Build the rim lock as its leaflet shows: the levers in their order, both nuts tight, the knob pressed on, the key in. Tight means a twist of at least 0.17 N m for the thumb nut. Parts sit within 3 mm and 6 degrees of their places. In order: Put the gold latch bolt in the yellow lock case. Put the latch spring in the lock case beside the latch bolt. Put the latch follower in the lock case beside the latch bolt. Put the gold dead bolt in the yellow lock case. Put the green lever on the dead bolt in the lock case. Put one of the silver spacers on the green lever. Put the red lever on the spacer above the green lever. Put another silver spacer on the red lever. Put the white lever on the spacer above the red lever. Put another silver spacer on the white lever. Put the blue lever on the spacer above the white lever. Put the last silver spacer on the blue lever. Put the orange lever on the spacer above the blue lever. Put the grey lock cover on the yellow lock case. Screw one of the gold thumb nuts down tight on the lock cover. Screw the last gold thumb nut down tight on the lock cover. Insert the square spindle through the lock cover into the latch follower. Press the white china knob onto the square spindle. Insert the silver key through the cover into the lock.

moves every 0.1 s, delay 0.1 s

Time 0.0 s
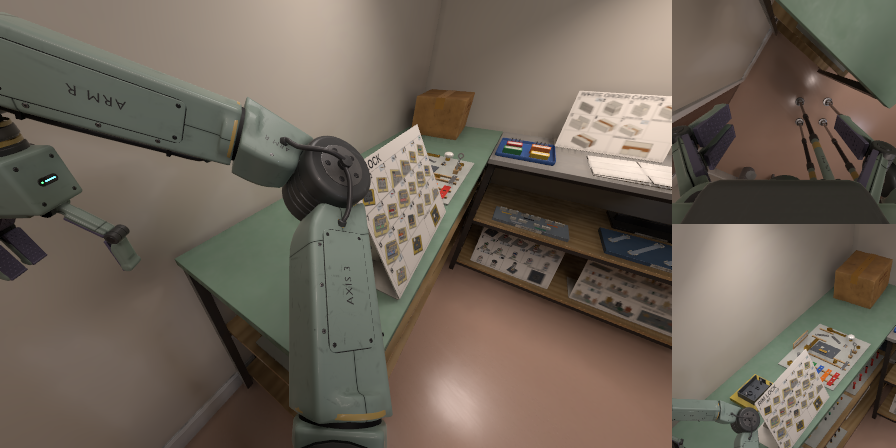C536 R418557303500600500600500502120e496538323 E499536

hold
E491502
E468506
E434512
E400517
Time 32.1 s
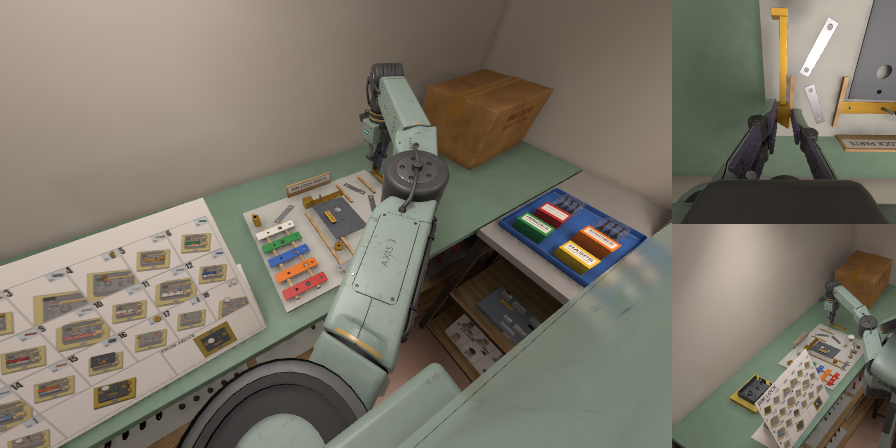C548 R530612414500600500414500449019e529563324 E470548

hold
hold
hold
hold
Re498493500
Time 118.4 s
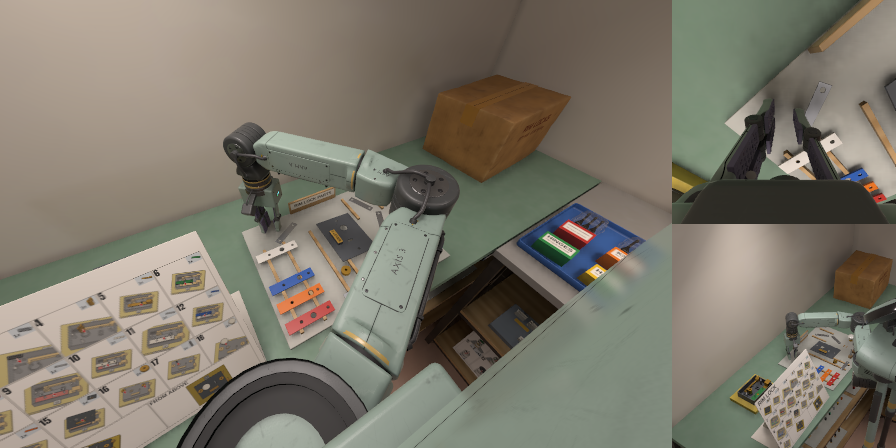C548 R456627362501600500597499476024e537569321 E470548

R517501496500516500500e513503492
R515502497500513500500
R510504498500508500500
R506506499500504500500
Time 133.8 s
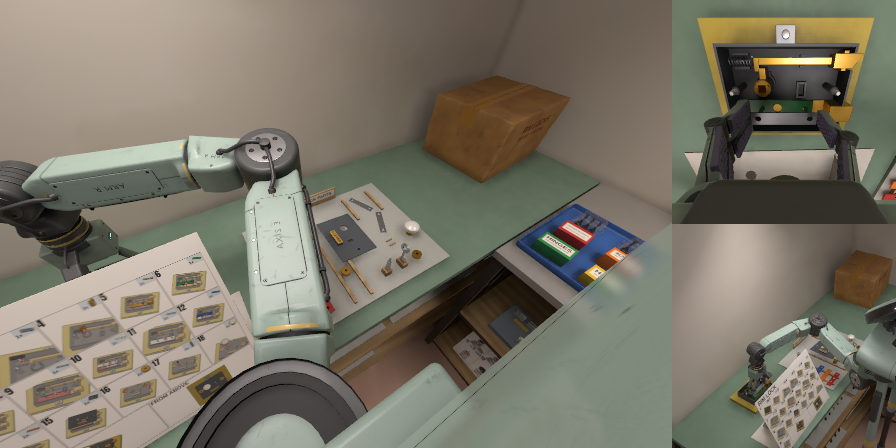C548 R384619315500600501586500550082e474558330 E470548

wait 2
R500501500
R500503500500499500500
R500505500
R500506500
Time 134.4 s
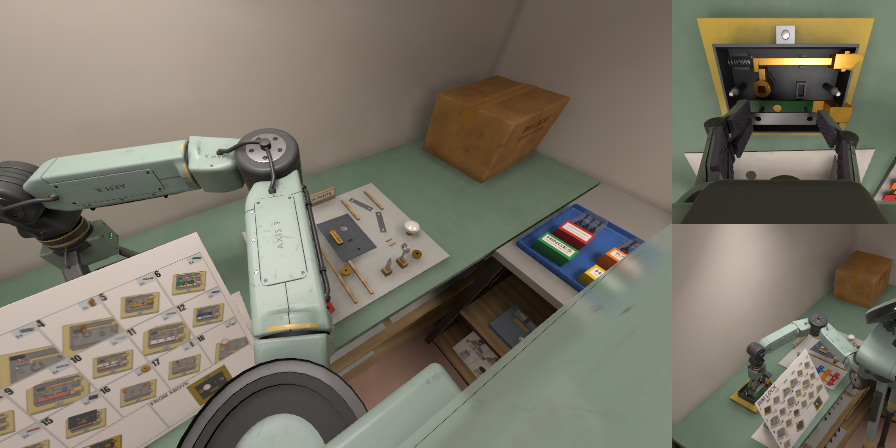C548 R384620315500600501586500551082e474559330 E470548

R500508500
R500509500
R500509500
R500508500
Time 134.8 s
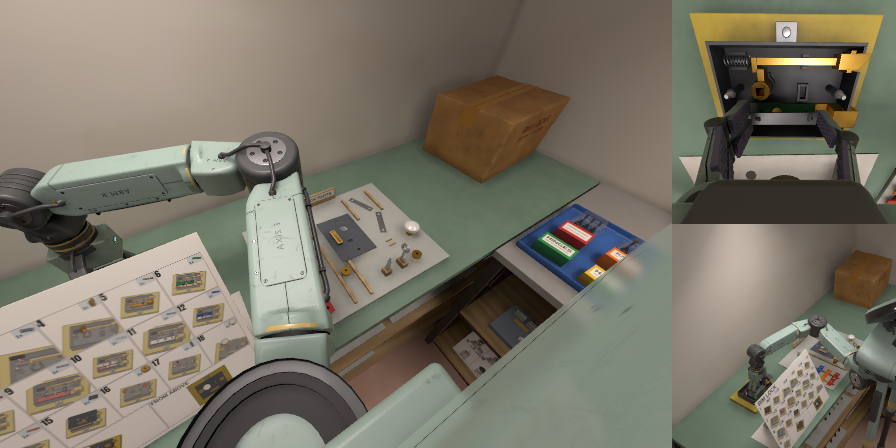C548 R384623315500600500586500551082e474560331 E470548

R500506500
R500504500
R500502500
hold
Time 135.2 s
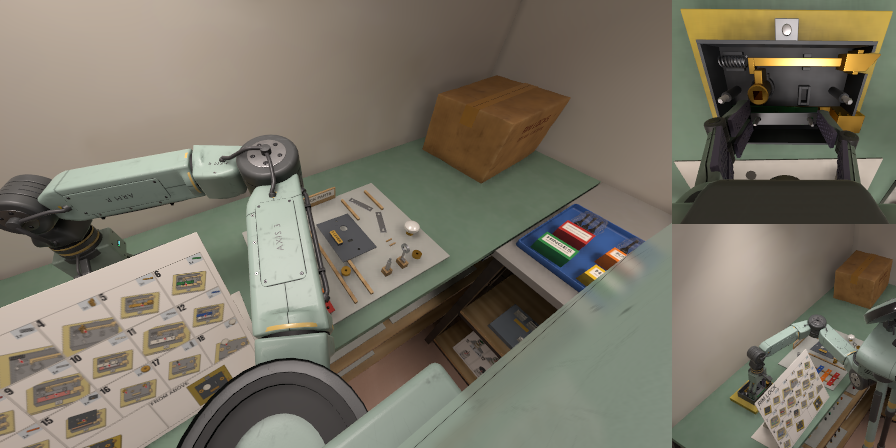C548 R384625315500600501586500551082e473561331 E470548

hold
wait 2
R500500500500500500514
R500500500500500500506
hold
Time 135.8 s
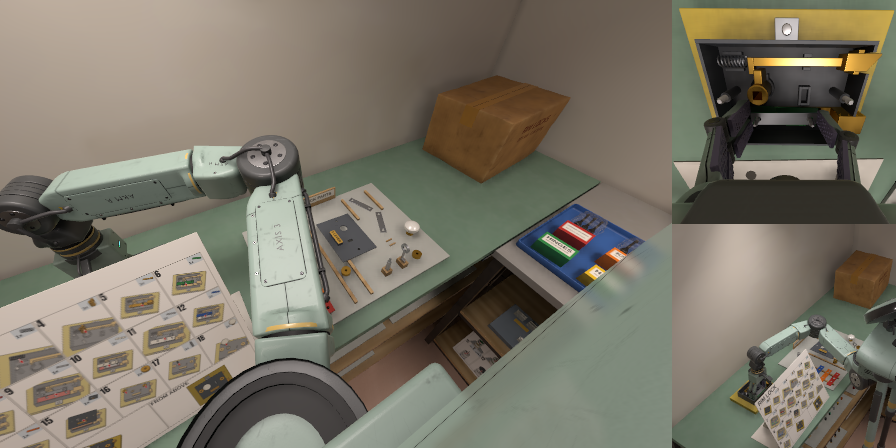C548 R384625315500600501586500551087e473561331 E470548

hold
hold
hold
hold
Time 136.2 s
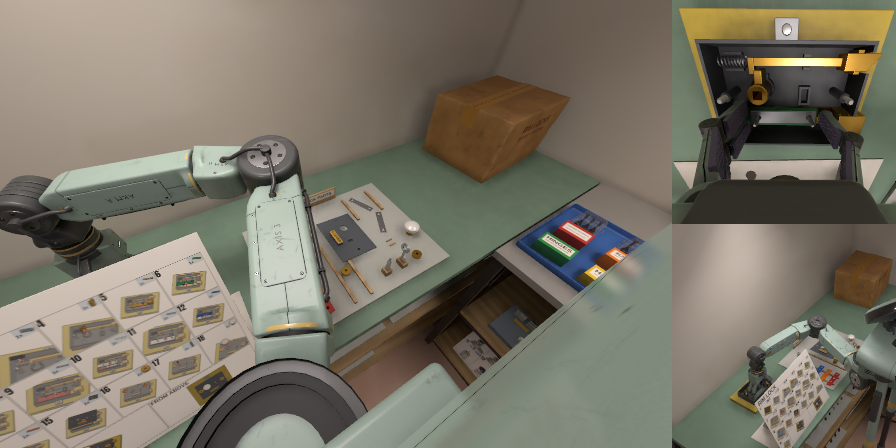C548 R384625315500600501586500551088e473561331 E470548

hold
hold
hold
R500497500
R500493500
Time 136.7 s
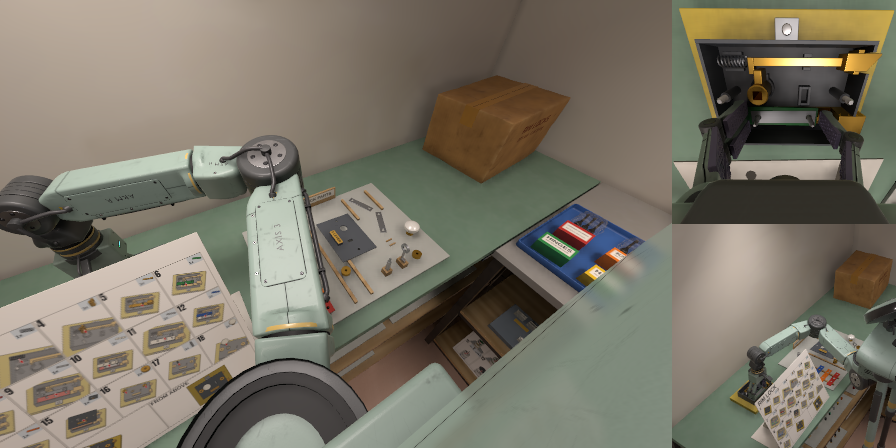C548 R384625315500600501586500551088e473561331 E470548

R500487500
R501481501
R503476502
R507475504500502500497
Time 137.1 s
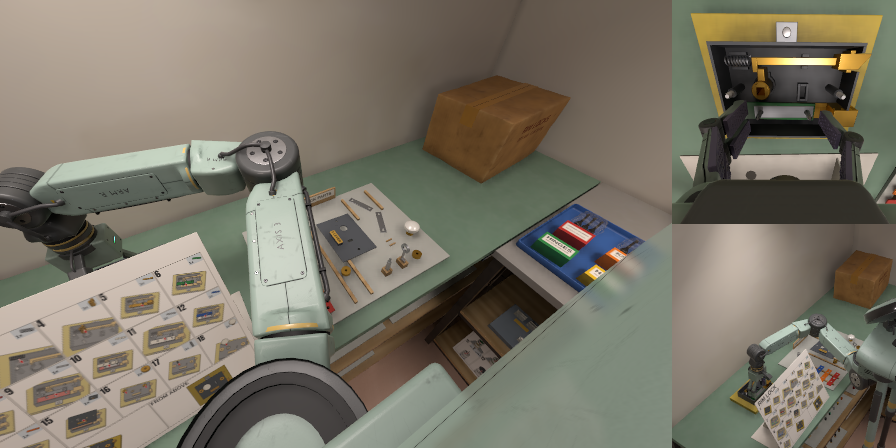C548 R385619315500600501586500551089e474558330 E470548

R515479508500506500500
R524482514500510500494
R533488519500514500500
R540491521500517500495
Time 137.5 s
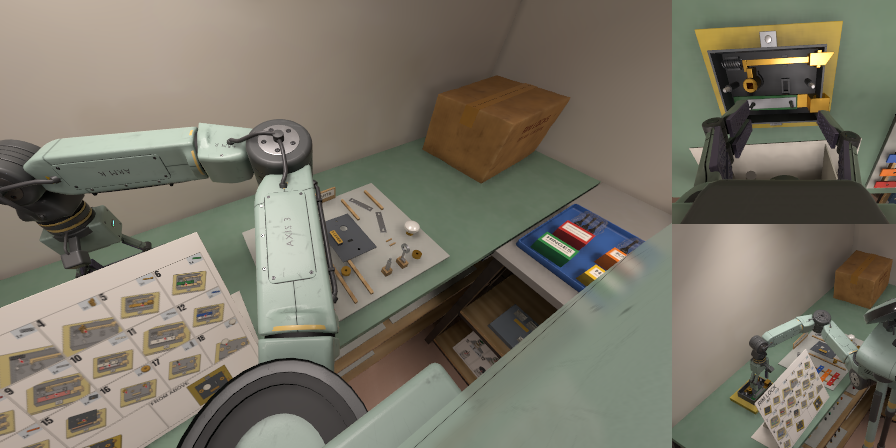C548 R392611320499600501591500542082e484554331 E470548

R542493522500518500500
R542493522499519500495
R541494522499519500500
R542494522500518500495
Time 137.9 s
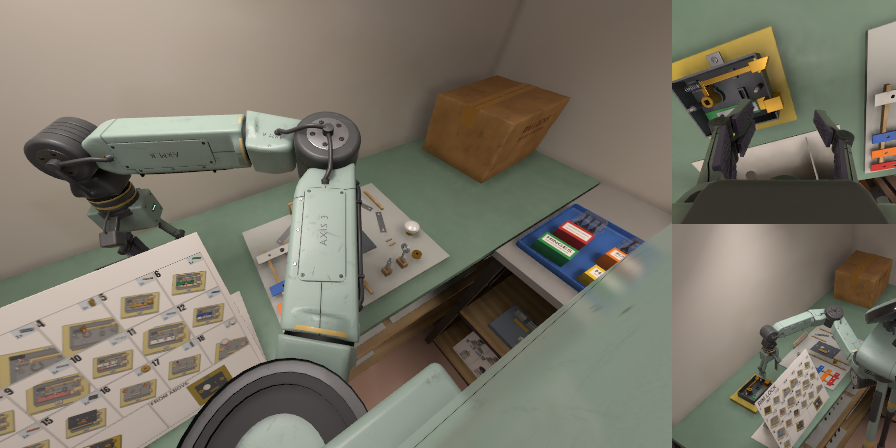C548 R409608329498600501599501517073e502552329 E470548

R542493523500518499500
R542493523500519499495
R541494523500518500500
R542494523500519500496
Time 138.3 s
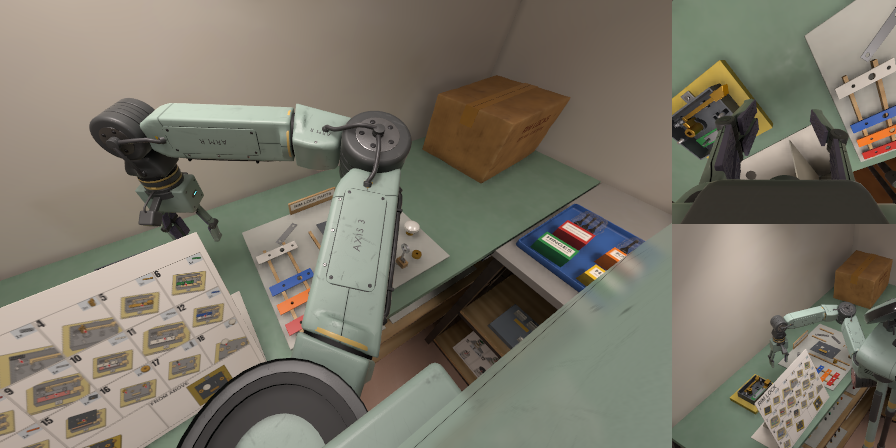C548 R426605338499600501600501490065e519550325 E470548

R541493522499518500500
R540493519499518499496e530493483
R539493509500517499500
R536493496500516500496
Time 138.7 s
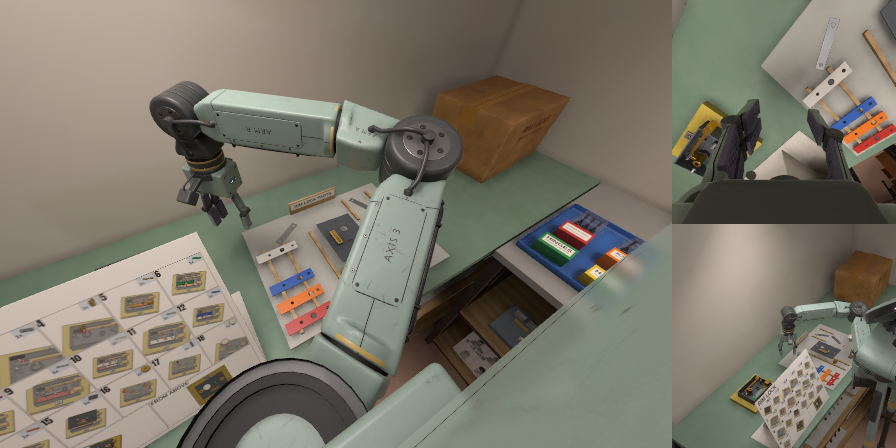C548 R443602346499600501594501465058e532547318 E470548

R534493482500514500500
R532495472500513499496
R531495467500513499500
R530494466499513500497
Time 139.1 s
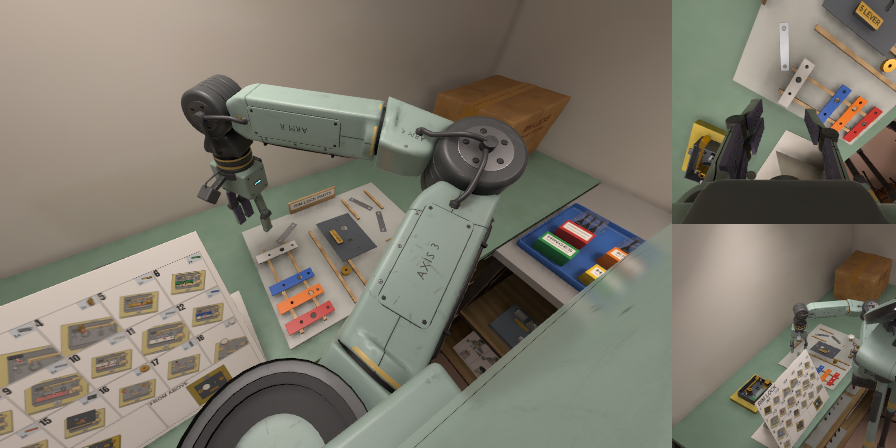C548 R457599338499600502585502447051e545545308 E470548

R530494465499513500500
R530494465499512499496e529510475
R530494466498512499500
R531495466498513500496
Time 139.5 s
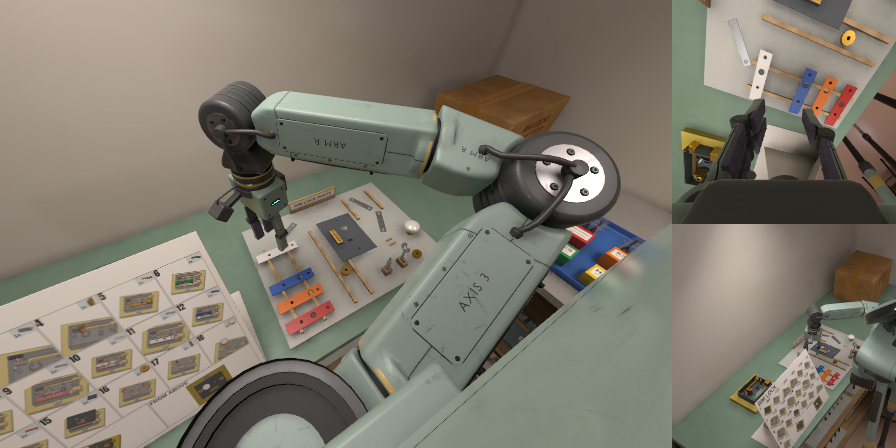C548 R470597324499600502574502432044e558547296 E470548

R531495465499513500500
R530495466499512500497
R528495468499512499500
R526495471499511499500
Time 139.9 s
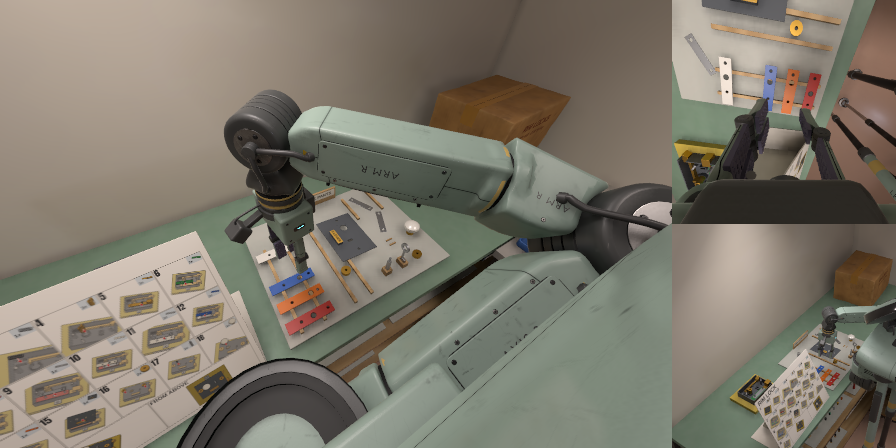C548 R483594310499600501560502420038e569548278 E470548

R519496478499508500500
R513497485499505500500
R507499493
R502500498499501500503
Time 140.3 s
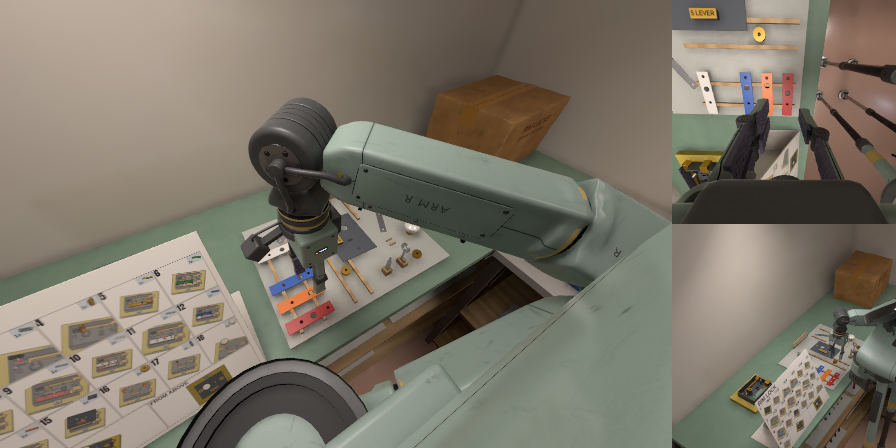C548 R490593302499600501551502414038e573550269 E470548

R500500500499500500503
R500500500499500500503
R500500500500500500496
R500500500500500500500
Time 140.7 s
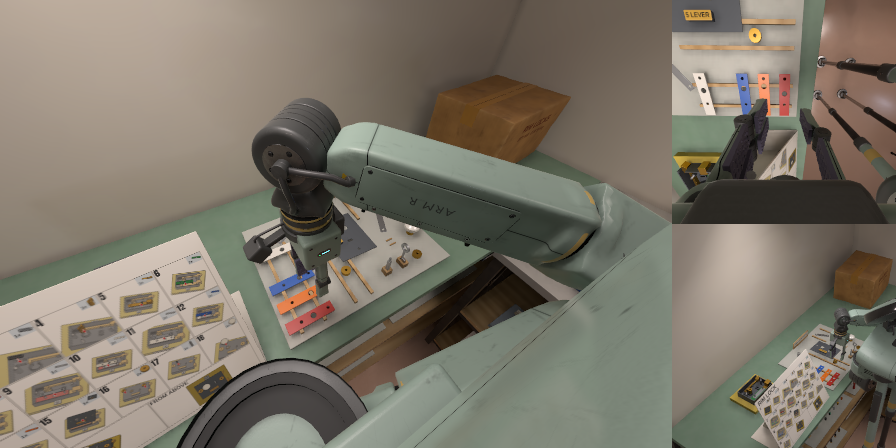C548 R490593302499600500550501414041e573550269 E470548

hold
hold
hold
R500504500e499502500
R500510500e500509500
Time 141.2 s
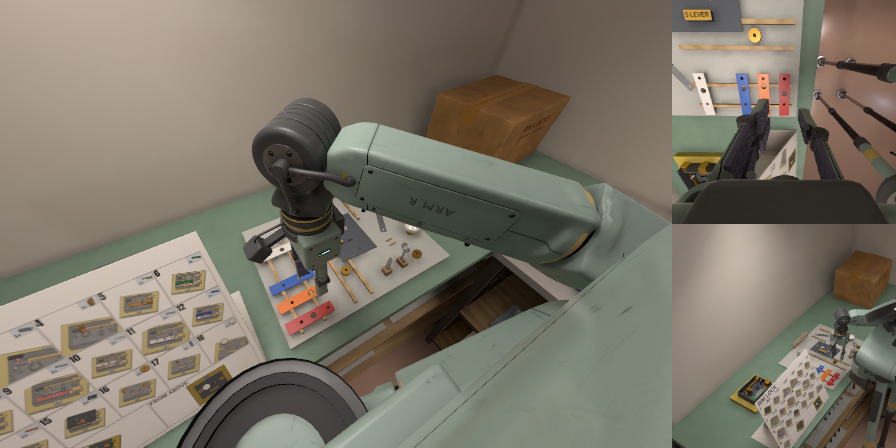C548 R490593302499600500551501414037e573550269 E470548

R500518500e500516500
R500524500e500521501
R500524500e500521501
R500519500e500519500
